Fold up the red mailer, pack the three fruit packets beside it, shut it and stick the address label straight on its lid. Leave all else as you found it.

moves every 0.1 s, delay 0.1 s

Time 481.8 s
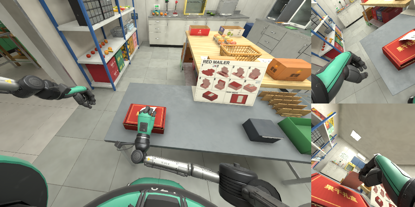C548 R491604335513537592505407537000t515538623i521547625m504550625r488547621l473549609e565594257 L422593336517599499480502402008t515465625i521442625m504442625r487441622l473439610e392489255 E506544

R500503500 L498502515507517499500e475547490
R501502500 L499502515507517500500e479549491
R501502500 L500502515506517500500e485548497
R500502500 L501502515506517499500e489550499
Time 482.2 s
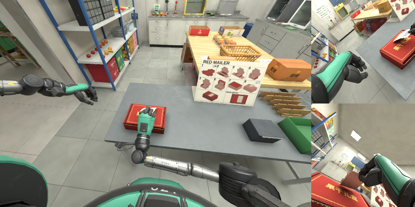C548 R492605335513537592505407537000t516538623i521547625m504550625r488547621l473549609e565594257 L422594343518598504456512411008t515465625i521442625m504442625r487441622l473439610e382508250 E506544

R499502500 L499502514507517499500e492564496
R499502500 L499503513507517499500e498579494
R500503499 L507504510507516498500e507575503
R501503500 L514506506505515496500e511553506
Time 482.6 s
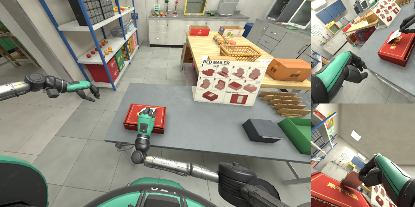C548 R491606335513537592505407537000t516538623i521547625m504550625r488547621l473549609e565595257 L422595348520598508437519424008t515465625i521442625m504442625r487441622l473439610e378536249 E506544

R501503500 L521504505505515495500e513538511
R501503499 L522504504505515495500
R500503499 L521505504506515495500
R500503499 L520505504506515495500
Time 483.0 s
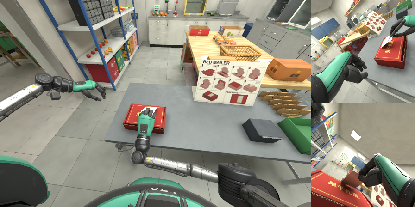C548 R492608335513537592505407537000t516538623i521547625m504550625r488547621l473549609e564595257 L428597351528595511423529442008t515465625i521442625m504442625r487441622l473439610e384555253 E506544

R499503499 L520504504505515495500
R500504500 L520505504504515495500
R500504499 L519507504504515494500
R500504498 L518508504503515494500
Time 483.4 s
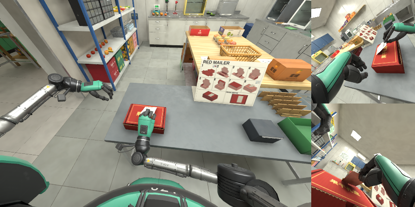C548 R491609334513537592505407537000t516538623i521547625m504550625r488547621l473549609e564595257 L438599353538592510415539466008t515465625i521442625m504442625r487441622l473439610e391564261 E506544

R500505498 L518508504502516494500
R500505498 L518508504501516494500
R500505498 L518509504501516494500
R500505499 L518509503501515494500
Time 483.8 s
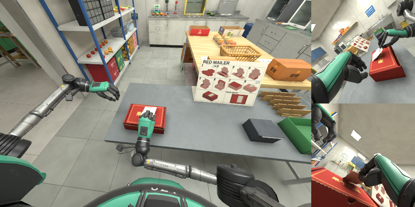C548 R491611334513537592505407537000t516538623i521547625m504550625r488547621l473549609e563595256 L445602355547588505413548486008t515465625i521442625m504442625r487441622l473439610e400569272 E506544

R500505499 L519509503502515494500
R500504498 L517508503502515494500
R500503498 L511504502501509497500
L504501501500503499500
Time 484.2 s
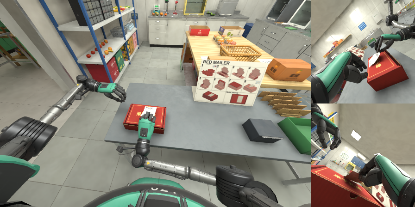C548 R491614333513537592505407537000t516538623i521547625m504550625r488547621l473549609e563595255 L454607356556582494418557509008t515465625i521442625m504442625r487441622l473439610e413569284 E506544

hold
hold
L500499500
hold
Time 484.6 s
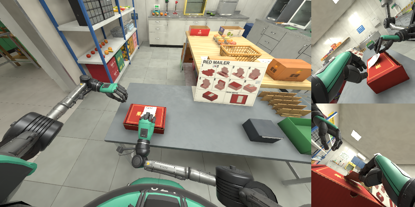C548 R491614333513537592505407537000t516538623i521547625m504550625r488547621l473549609e563596255 L455607356557582492419558511008t515465625i521442625m504442625r487441622l473439610e415568286 E506544

R500501500 L505501500
R500505498 L512503498
R500508496 L519505497
R500508496 L521505496
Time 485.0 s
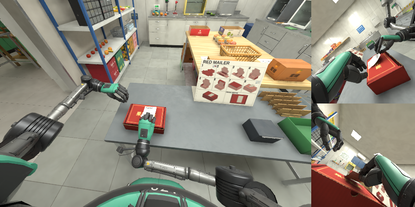C548 R491615332513537592505407537000t516538623i521547625m504550625r488547621l473549609e562596255 L458608356557582492419557511008t515465625i521442625m504442625r487441622l473439610e415569285 E506544

R500506497 L516503497
L507502499
L502501500
hold
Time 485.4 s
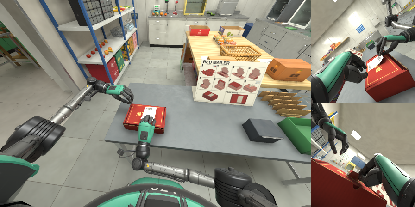C548 R491618331513537592505407537000t516538623i521547625m504550625r488547621l473549609e562596254 L464609355557582492419557511008t515465625i521442625m504442625r487441622l473439610e415571284 E506544

hold
R500500499 L510499498501500506500t500505500i500494500m500495500r500495500l500495500
R500500498 L521500496502500511500t500506500m500494500r500494500l500494500
R501500497 L527501494502500513500
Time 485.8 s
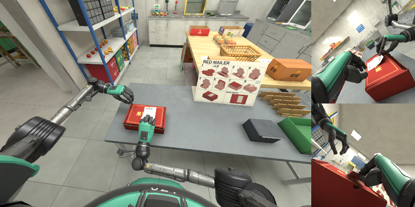C548 R491618331513537592505407537000t516538623i521547625m504550625r488547621l473549609e562596254 L464609355556582492418557511008t515465625i521442625m504441625r487441622l473439610e415572283 E506544

L527501494502500513500
R500500498 L526501494502500513500
R500500498 L526501495502500513500
R500499498 L525503495502500513500
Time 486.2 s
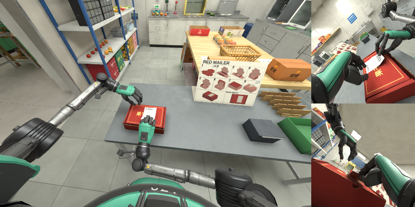C548 R491618330513537592505407537000t516538623i521547625m504550625r488547621l473549609e562596254 L476610352537593495408537513020t514471625i521436625m503436625r487435622l473433610e414572283 E506544

L525506496503500513500e508501505
R500500499 L525508496502500513500
R500500499 L526508496502500514500
L526507496502500514500
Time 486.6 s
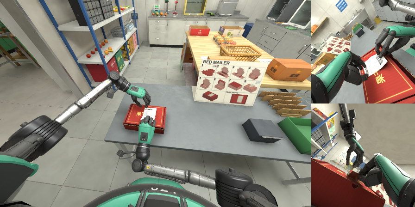C548 R491618330513537592505407537000t516538623i521547625m504550625r488547621l473549609e562596253 L486613351518598497403518514020t514471625i521436625m503436625r487435622l473433610e417571285 E506544

R500500499 L524507496503500513500
R500500499 L515504498502500508500
hold
hold
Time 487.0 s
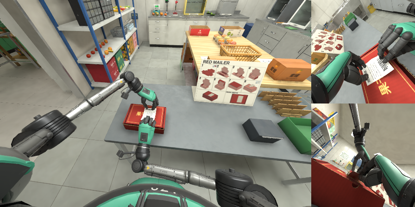C548 R491618329513537592505407537000t516538623i521547625m504550625r488547621l473549609e562596253 L495616350500600500401500514020t514471625i521436625m503436625r487435622l473433610e422570289 E506544

hold
hold
L500505500
L501511500
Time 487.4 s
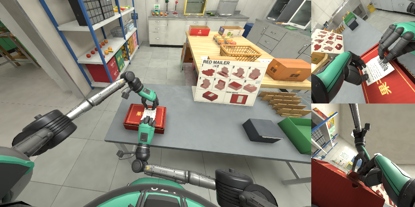C548 R491618329513537592505407537000t516538623i521547625m504550625r488547621l473549609e562596253 L495616350500600500401500514020t514471625i521436625m503436625r487435622l473433610e423570289 E506544

L501514499
L500512499
L499507500
hold
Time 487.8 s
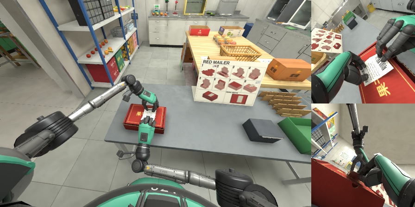C548 R491618329513537592505407537000t516538623i521548625m504550625r488547621l473549609e562597253 L495621349500600500401500514020t514471625i521436625m503436625r487435622l473433610e424572289 E506544

Rt503514495i499489495
Lm501499501
hold
L500502500
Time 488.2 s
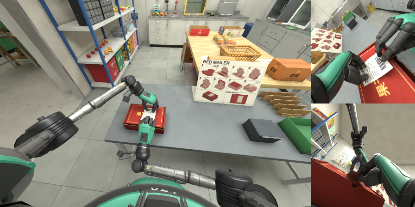C548 R491618329513537592505407537000t517538624i524547625m504550625r488547621l473549609e562596253 L495622350500600500401500514020t514471625i521436625m504436625r487435622l473433610e424572289 E506544

Ri495488495m500497499
L500503500m500498501
hold
hold
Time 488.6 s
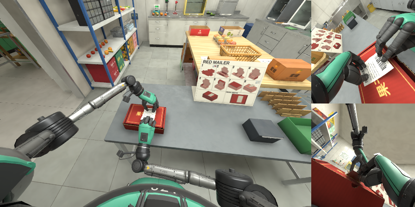C548 R491618329513537592505407537000t517537624i524547625m504549625r488547621l473549609e562597253 L495622350500600500401500514020t515471625i521436625m505436625r487435622l473433610e424572289 E506544

R499499499t501508497i497494497m500499499 L499504500i500499501
R499498498t501500500i501500500m501500500 Lt501501500m499497502
R499498496t500499500i501501500m500501500r500501500l500501500
R499499493t500499500i501501500m500502500r500502500l500502500 Li500499500
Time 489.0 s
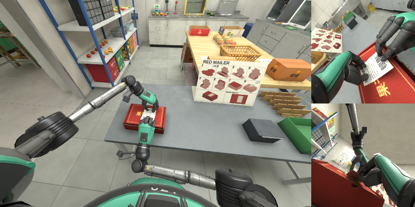C548 R491617329513537592505407537000t517537624i523548625m504549625r488547621l473549609e562597253 L495622350500600500401500514020t515470624i521436626m504436625r487435622l473433610e424572289 E506544

R498499491t500499499i500502500m500503500r500503500l500503500
R498498490t500499499i500503501m500504500r500504500l500504500 Lm500497501
R498496487t500493500i501514502m500512501r500513500l499511500
R497494483t499492500i499514501l499514500 Lt498501500
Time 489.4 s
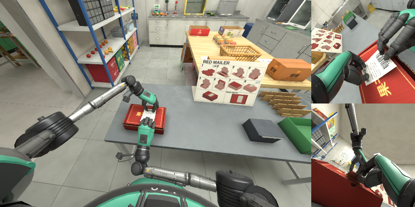C548 R491617327513537592505407537004t517532624i524550625m505552625r488550621l473552609e563597252 L495622350500600500401500514020t517471624i521435626m504436625r487435622l473433610e424572289 E506544

R496493480t499493499i499512500r500511500l500510500 Lt497501500
R497494481t498496499i498504499l500506500 L500503500
R498496487i498501499 Lt496501500
R499498494t499501500l500501500 Lt499500500
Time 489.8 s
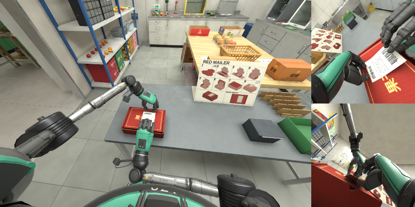C548 R490615320513537592505407537026t515522624i523564626m504563626r488563621l472565609e563598250 L495622350500600500401500514021t515471624i521436625m504435625r487435622l473433610e424572289 E506544

Rt500501500i499500500
Rt500502500
Rt500502500
Rt500502500 L499504500
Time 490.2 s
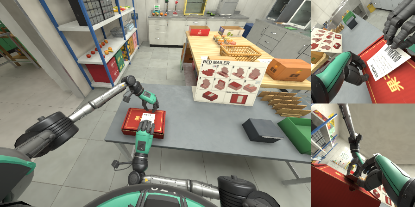C548 R490615318513537592505407537025t514523624i521563625m504563626r488564621l472566609e564598249 L495622350500600500401500514021t515471624i521435625m504435625r487435622l473433610e424572289 E506544

R500500501t500502500
R500501502
hold
R500500501t500501500
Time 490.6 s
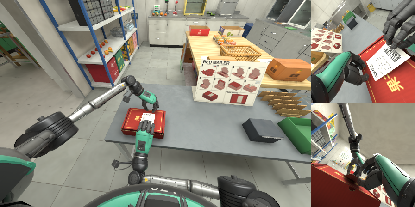C548 R490615319513537592505407537023t515525624i521563625m504563626r488564621l472566609e564598249 L495622350500600500401500514021t515471624i521435626m504435625r487435622l473433610e424572289 E506544

hold
Lm499499501
hold
L499499499499499500500i500500499
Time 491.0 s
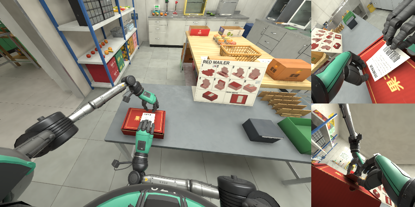C548 R490615319513537592505407537022t515526624i521563625m504563626r488564621l472566609e564598249 L495622350500600500401500514021t515471624i521435626m504435625r487435622l473433610e424572289 E506544

L499489496499498501500
R500501502 L499484490500498501500m500499500
R500502503t500500501 L498486484500499500500i500500501m501501499
R501503505 L496493480i500500501
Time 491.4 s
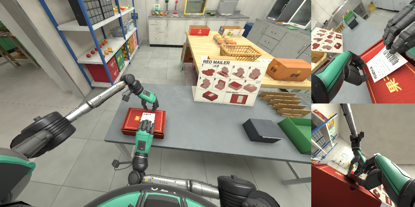C548 R490615319513537592505407537022t515526624i521563625m504563626r488564621l472566609e563598249 L495618347499600500401499512022t515471624i521435625m503434626r487435622l473433610e421571287 E506544

R501503506t501499501e499498506 L497499480
R501502505 L498502485
R500501503
hold
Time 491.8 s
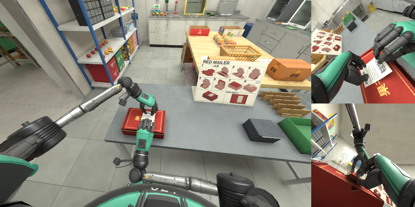C548 R490616321513537592505407537023t515525625i521563625m504563626r488564621l472566609e563597251 L493617340500600500401500512021t515471624i521435626m504435625r487435622l473433610e415572284 E506544

R500500500t500499500 L500500500
hold
hold
Rt500500499
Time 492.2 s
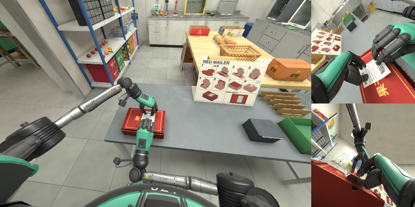C548 R490616322513537592505407537024t515524625i521563625m504563626r488564621l472566609e563597251 L493617339500600500401500512021t515471624i521435626m504435625r487435622l473433610e415572283 E506544

R500500499
hold
hold
hold
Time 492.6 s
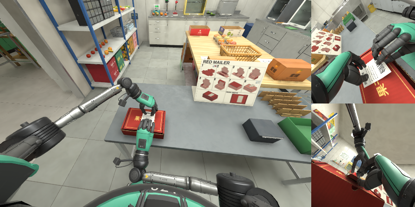C548 R490616321513537592505407537024t515525624i521563625m504563626r488564621l472566609e563598251 L493617339500600499401500512021t515471624i521435626m504435625r487435622l473433610e415572283 E506544

hold
Rt499500500 L500504499
L500509499
L500511499
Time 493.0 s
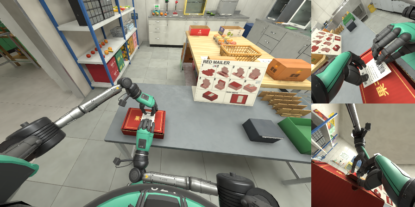C548 R490616321513537592505407537024t515524624i521563625m504563626r488564621l472566609e563598251 L493618339500600499401500512021t515471624i521435626m504435625r487435622l473433610e415572283 E506544

Rt500501501 L500510499
L500506499
hold
hold
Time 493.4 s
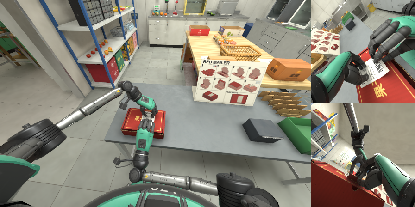C548 R490616321513537592505407537024t515524625i521563625m504563626r488564621l472566609e563597251 L493621339500600499401500512021t515471624i521435625m504435625r487435622l473433610e416573282 E506544

hold
hold
L500500500
L500502500
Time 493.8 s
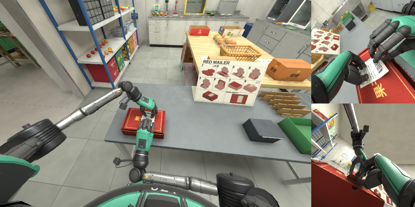C548 R490616321513537592505407537023t515525625i521563625m504563626r488564621l472566609e563598251 L493622339500600499401500512021t515471624i521435626m504435625r487435622l473433610e416573282 E506544

Rt500500499 L500504500
L500506500
Rt499500499
Lt501500500
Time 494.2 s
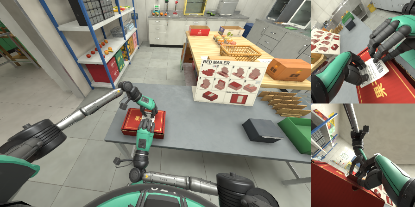C548 R490617322513537592505407537024t515524625i521563625m504563626r488564621l472566609e563598251 L493622339500600500401500512021t515471624i521435625m504435625r487435622l473433610e416573283 E506544

hold
hold
R499500498 L500506499
R499500496t500502500 Lm500500501
